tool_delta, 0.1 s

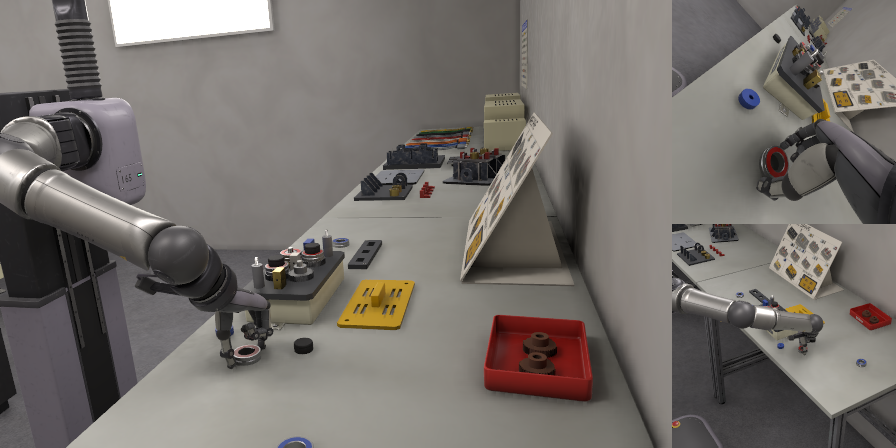R -156 368 726, 1 100 0, 59 0 81, 30, tips 13 10 105, 12 69 105, 5 37 62, -8 34 55. Base. Camera 380, -2 25 97, 100 8 0

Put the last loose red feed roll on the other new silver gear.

R500500500500500500493t500505500i500495500m500500500r500500500 B500500500
